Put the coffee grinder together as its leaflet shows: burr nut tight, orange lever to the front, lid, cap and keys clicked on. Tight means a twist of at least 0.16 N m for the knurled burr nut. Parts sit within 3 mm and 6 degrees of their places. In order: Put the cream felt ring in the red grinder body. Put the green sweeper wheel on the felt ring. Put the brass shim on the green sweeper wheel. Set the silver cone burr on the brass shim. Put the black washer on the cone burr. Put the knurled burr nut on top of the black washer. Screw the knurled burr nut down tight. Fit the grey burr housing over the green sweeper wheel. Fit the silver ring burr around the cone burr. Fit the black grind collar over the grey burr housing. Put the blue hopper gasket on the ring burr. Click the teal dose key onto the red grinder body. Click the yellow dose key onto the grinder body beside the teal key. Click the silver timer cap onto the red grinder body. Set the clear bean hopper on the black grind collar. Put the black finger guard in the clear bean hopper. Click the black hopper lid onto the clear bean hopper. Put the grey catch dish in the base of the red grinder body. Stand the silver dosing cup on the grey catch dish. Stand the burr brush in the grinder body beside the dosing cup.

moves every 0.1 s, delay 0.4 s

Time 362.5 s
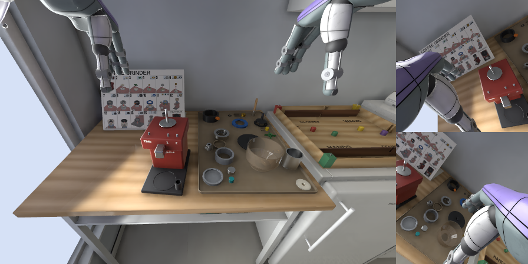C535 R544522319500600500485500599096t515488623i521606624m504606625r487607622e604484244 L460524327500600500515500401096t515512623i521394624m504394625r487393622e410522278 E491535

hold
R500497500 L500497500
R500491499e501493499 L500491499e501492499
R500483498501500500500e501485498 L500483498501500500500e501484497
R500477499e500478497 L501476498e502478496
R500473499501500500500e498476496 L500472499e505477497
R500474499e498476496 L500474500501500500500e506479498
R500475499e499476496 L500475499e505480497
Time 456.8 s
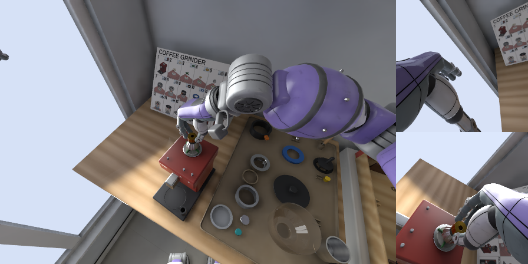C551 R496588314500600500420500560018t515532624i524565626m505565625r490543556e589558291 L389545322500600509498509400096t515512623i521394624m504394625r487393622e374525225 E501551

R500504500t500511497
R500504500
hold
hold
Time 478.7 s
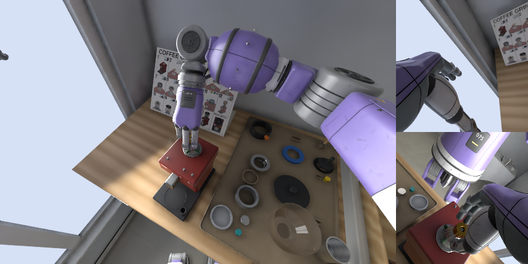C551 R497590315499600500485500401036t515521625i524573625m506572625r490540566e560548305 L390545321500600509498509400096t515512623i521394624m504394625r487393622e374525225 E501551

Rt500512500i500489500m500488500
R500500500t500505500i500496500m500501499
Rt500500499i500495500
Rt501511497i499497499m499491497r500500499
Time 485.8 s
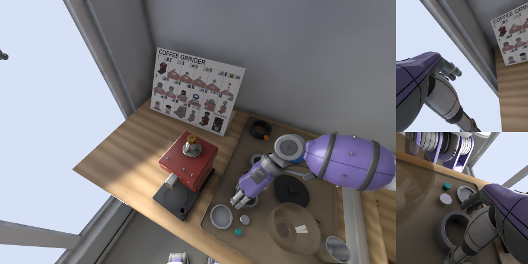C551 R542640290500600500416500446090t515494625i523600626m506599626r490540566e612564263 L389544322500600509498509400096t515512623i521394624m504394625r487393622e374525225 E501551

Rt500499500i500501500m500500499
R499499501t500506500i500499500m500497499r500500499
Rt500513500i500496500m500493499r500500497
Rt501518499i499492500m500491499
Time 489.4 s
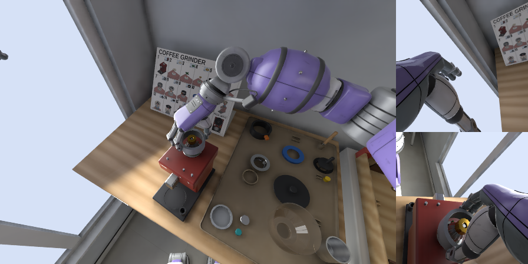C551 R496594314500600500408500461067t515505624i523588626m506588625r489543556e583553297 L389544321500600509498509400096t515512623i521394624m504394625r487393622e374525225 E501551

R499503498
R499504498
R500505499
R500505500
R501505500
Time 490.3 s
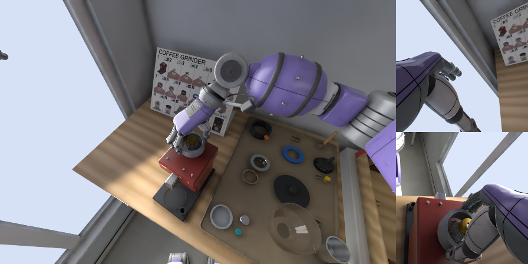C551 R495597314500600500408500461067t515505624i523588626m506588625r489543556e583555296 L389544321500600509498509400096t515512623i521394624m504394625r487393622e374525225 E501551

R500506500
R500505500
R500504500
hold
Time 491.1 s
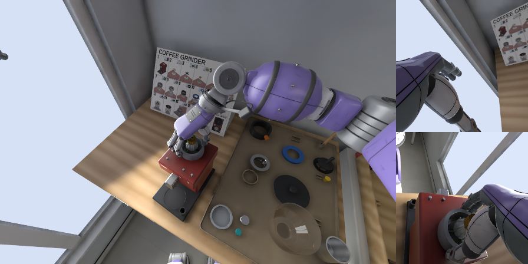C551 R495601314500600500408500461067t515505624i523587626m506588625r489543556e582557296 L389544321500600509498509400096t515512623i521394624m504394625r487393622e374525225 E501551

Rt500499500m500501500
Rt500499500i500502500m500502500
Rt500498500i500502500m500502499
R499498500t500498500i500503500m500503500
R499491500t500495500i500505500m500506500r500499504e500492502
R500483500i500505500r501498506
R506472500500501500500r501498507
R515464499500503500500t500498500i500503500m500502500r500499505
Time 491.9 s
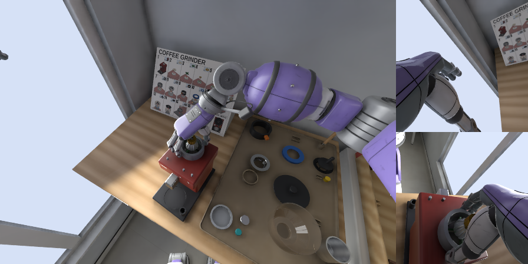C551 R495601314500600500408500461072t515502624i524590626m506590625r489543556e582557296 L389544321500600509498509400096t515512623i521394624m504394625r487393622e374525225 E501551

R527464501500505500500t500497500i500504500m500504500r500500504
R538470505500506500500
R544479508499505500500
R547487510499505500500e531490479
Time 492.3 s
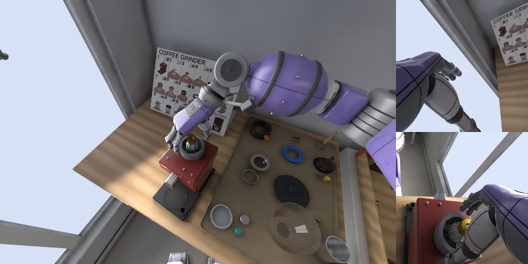C551 R496594314500600501408500461083t515497624i524595626m506596625r490541562e584553296 L389545322500600509498509400096t515512623i521394624m504394625r487393622e374525225 E501551

R548499509499505500500e530494476
R547510508500505500500e528499473
R543521504500506500500
R541529502500507499500
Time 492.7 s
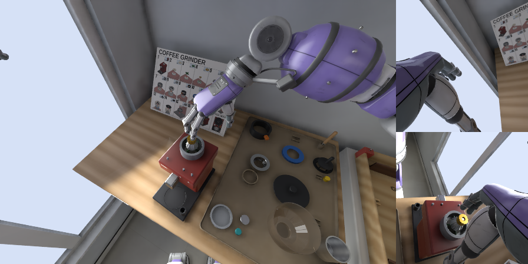C551 R511581316500600501405500468089t515494624i524599626m506599625r490541565e595547291 L389544322500600509498509400096t515512623i521394624m504394625r487393622e374525225 E501551

R536536502500506499500
R533540504500505500500
R532543505500505500500
R533545505500505499500
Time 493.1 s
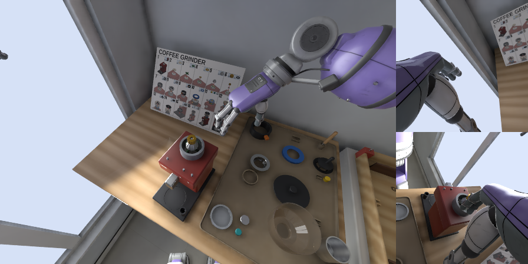C551 R530584319499600501403499476090t515494624i524599626m506599625r490541565e607546279 L389544322500600509498509400096t515512623i521394624m504394625r487393622e374525225 E501551

R532546505500505499500
R530545505500505500500
R527543504500505500500e501508492
R521538503501504500500e500507496
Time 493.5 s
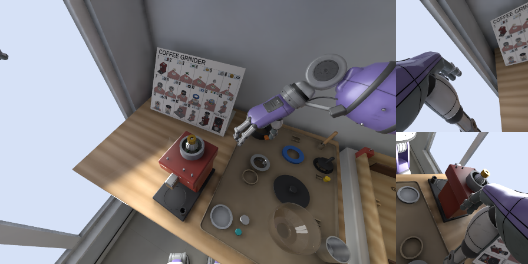C551 R547603320500600500401500485090t515494624i524599626m506599625r490541565e614552267 L389544322500600509498509400096t515512623i521394624m504394625r487393622e374525225 E501551

R511531501501503499500
R502523500
R499511501
R499503500500500500500
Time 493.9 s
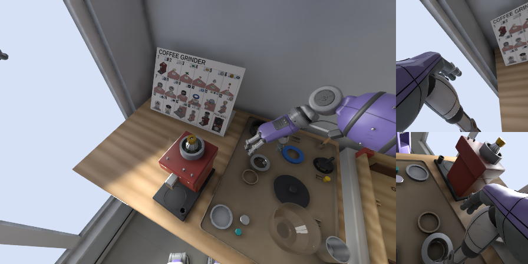C551 R558620322499600500400499492090t515494624i524599626m506599625r490541565e614555265 L389544322500600509498509400096t515512623i521394624m504394625r487393622e374525225 E501551

hold
hold
R500507499
R500516499
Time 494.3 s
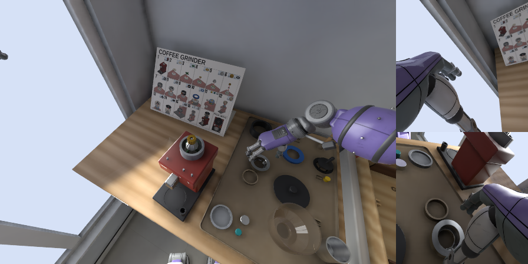C551 R561630322500600500400500494090t515494624i524599626m506599625r490541565e613558264 L389544321500600509498509400096t515512623i521394624m504394625r487393622e374525225 E501551

R500522498
R501521498
R501517500
R501513501t500504500i500498500m500497500
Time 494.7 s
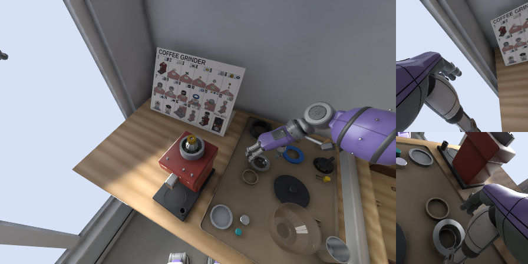C551 R561632322500600500400500494090t515494624i524599626m506599625r490541565e613558264 L389544321500600509498509400096t515512623i521394624m504394625r487393622e374525225 E501551

R500507501t500509500i500493500m500492500
R500503500t500513500i500489500m500488500
Rt500512500i500490500m500488500
Rt500505500i500491500m500495500
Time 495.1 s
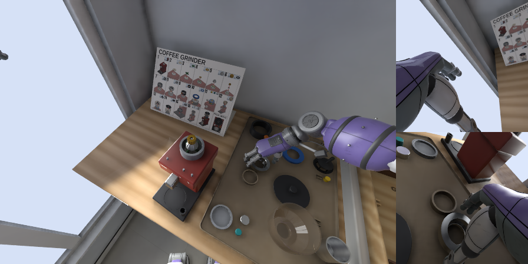C551 R561640322500600500400500494089t515494624i524599626m506599625r490541565e611562265 L389544321500600509498509400096t515512623i521394624m504394625r487393622e374525225 E501551

Rt500505500i500501500m500498500
R500500500t500514500i499497500m500495499r500500498
Rt501523499i499493500m500491499r500500497
Rt501524498i499491500m500489498
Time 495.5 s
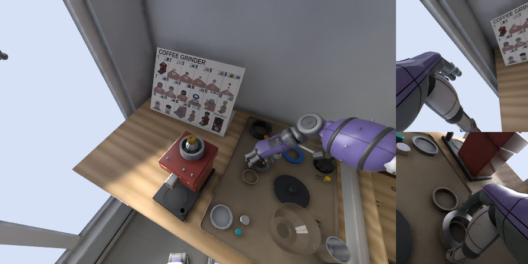C551 R561641322500600500400500494069t515504624i524589626m506589625r490541565e611563265 L389544321500600509498509400096t515512623i521394624m504394625r487393622e374525225 E501551

Rt501524498i499489500m500487499r500500497
Rt501523498r500500497
R499499500
R499493501r500501497
R499483501
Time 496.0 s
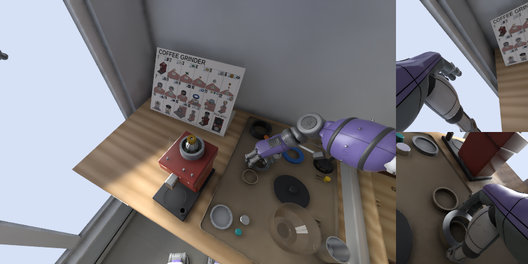C551 R561641322500600500400500494067t515506624i523589626m506589625r490541562e611563265 L389544321500600509498509400096t515512623i521394624m504394625r487393622e374525225 E501551

R494467499500501500500
R488456497500502500500r500501498
R480452496500503500500e508480499
R474454496e505482502
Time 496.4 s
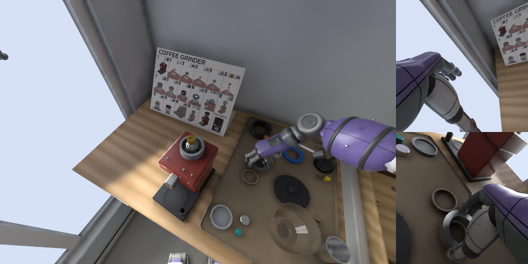C551 R561638322500600500400500494067t515506624i523589626m506589626r490542558e611562265 L389544321500600509498509400096t515512623i521394624m504394625r487393622e374525225 E501551

R472454496500502501500e503485505
R473454496499503501500e501487506
R472452495499503500500
R471452495500502500500
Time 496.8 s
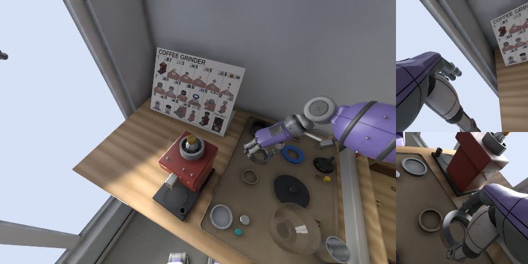C551 R554621321500600501400500497067t515506624i523589626m506589626r490542557e614556264 L389544322500600509498509400096t515512623i521394624m504394625r487393622e374525225 E501551

R468455496500502501500
R466457499500503501500
R464462498500503500500
R460465495500503500500
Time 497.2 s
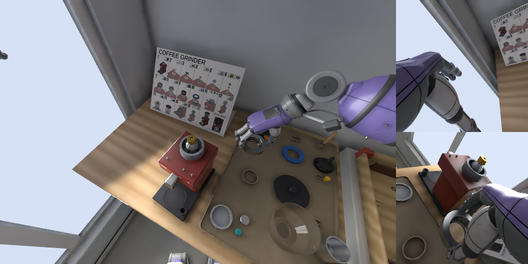C551 R541599319501600500400501501067t515506624i523589626m506589626r490542557e614549268 L389544322500600509498509400096t515512623i521394624m504394625r487393622e374525225 E501551

R455473493500503501500e480491528
R451482492500503501500e475493530
R450493492e471498530
R453503493500502500500
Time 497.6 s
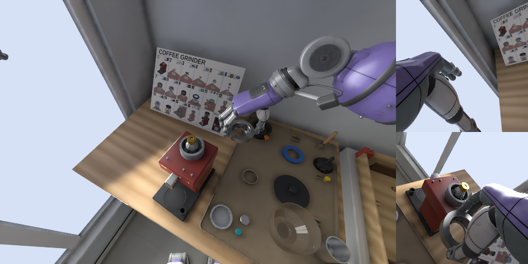C551 R525582317501600501400500506067t515506624i523589626m506589626r490542557e609546277 L389544322500600509498509400096t515512623i521394624m504394625r487393622e374525225 E501551

R458517494500503501500
R468526496500503501500
R481526498
R493520501
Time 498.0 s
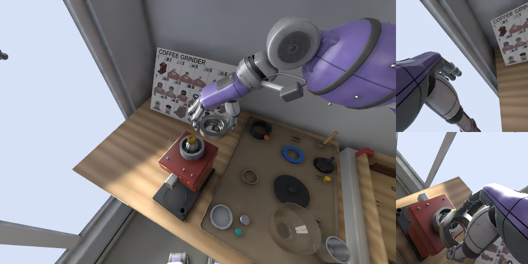C551 R507578314500600500400500509067t515506624i523589626m506589626r490542557e601544287 L389544322500600509498509400096t515512623i521394624m504394625r487393622e374525225 E501551

R500512502
hold
hold
hold
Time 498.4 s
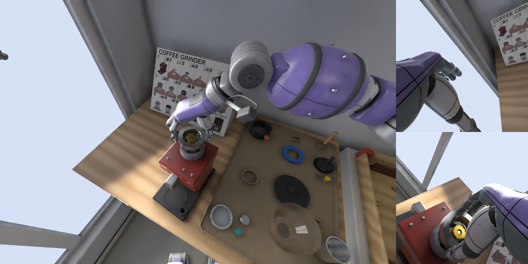C551 R495588313500600500401500512067t515506624i523589626m506589626r490542557e591549293 L389544321500600509498509400096t515512623i521394624m504394625r487393622e374525225 E501551

hold
R500500500
R500502500
R499503500
R499504500
R499504500
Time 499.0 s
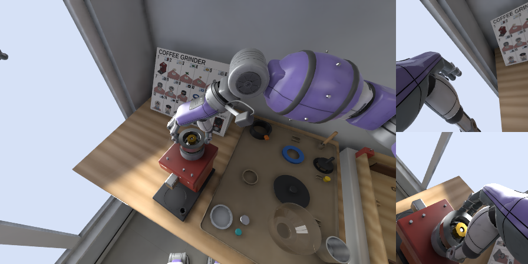C551 R496590313500600500401500512067t515506624i523589626m506589626r490542557e591551293 L389544321500600509498509400096t515512623i521394624m504394625r487393622e374525225 E501551

R499504500
R500504500
R500505500
R500505500
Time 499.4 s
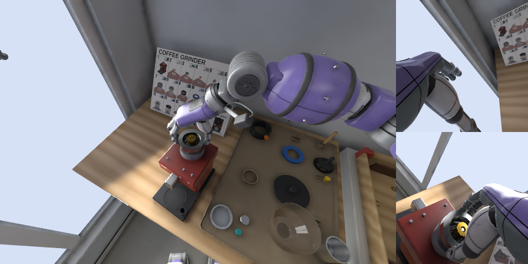C551 R495592313500600500401500512067t515506624i523589626m506589626r490542557e590552293 L389544321500600509498509400096t515512623i521394624m504394625r487393622e374525225 E501551

R499505500
R499502500
hold
hold
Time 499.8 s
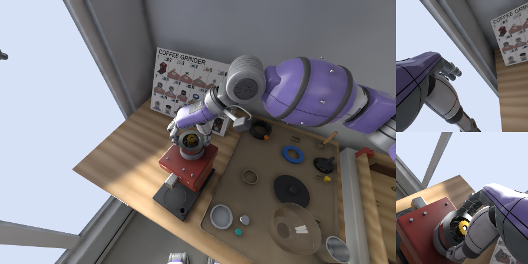C551 R495594314500600500401500512067t515506624i523588626m506589626r490542557e590553292 L389544322500600509498509400096t515512623i521394624m504394625r487393622e374525225 E501551

Rt500512500i500495500m500494499
Rt501500500i500500501m500499500
Rt500499500i500501500m500501500
Rt500499500i500502500m500502500
Rt500499500i500502500m500502500
R500499501t500498500i500503500m500503500
R500493501t500494500i500505500m500505500r500499503
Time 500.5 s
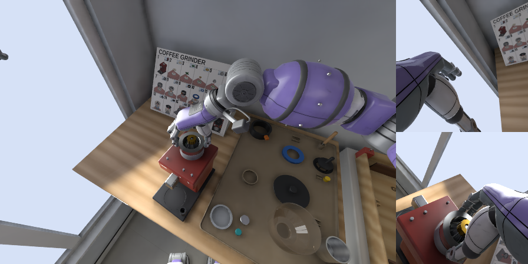C551 R495595314500600500401500512070t515504624i524589626m506589626r490542557e590553292 L389544322500600509498509400096t515512623i521394624m504394625r487393622e374525225 E501551

R502485502t500496500i500502500m500503500r500499505
R510477507500503500500t500493500i500507500m500507500r500499505
R521473515500506500500t500490499i500511499m501511500r500499505
R533479522500507500500i500510498r500499504e521483489
R541489526500507500500t500495499r500499503
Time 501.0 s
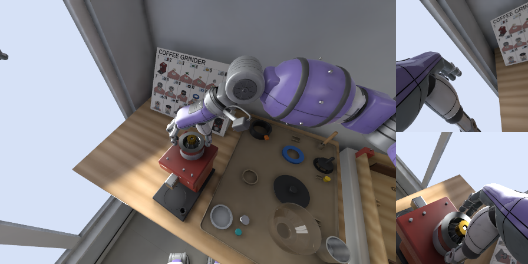C551 R495593314500600500401500512080t515499624i524594626m506594626r490542558e590553292 L389544321500600509498509400096t515512623i521394624m504394625r487393622e374525225 E501551

R544495528500507500500r500500502
R546498530500507499500t500499500m500501500
R543504529500507499500
R542509530500507500500
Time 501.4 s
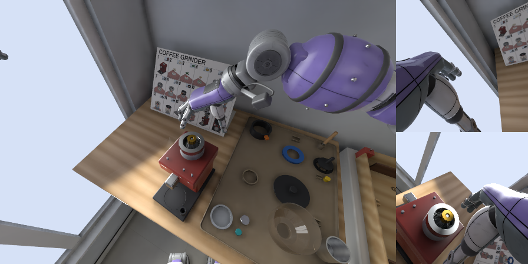C551 R505583321500600500402499520096t515489623i524605624m507605626r490540564e596547290 L389544321500600509498509400096t515512623i521394624m504394625r487393622e374525225 E501551

R541514528500507500500
R540518526500507500500
R539523526500507499500
R538526526500508499500
